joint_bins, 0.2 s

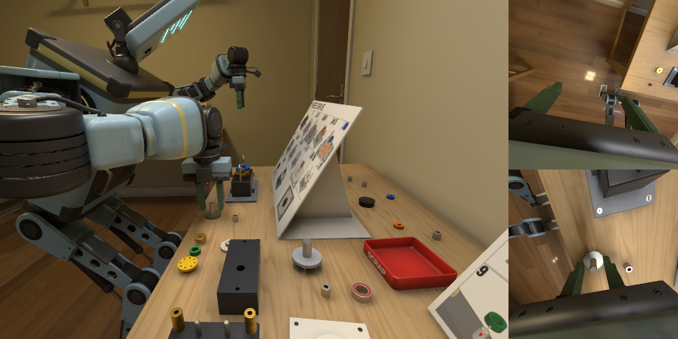R joints 115 53 -88 126 -97 89 -17, 421 -215 31, 0 0 -100, 100 0 0, 36. L joints 136 66 -74 109 105 -114 47, 448 363 248, 0 0 -100, 0 -100 0, 110. Torso joints 304. Base. Camera 570 -757 297, -6 95 -30, 100 5 -5

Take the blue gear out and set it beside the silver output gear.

130 128 130 129 131 130 129 83 128 128 128 128 128 128 128 255 128 128 128 128
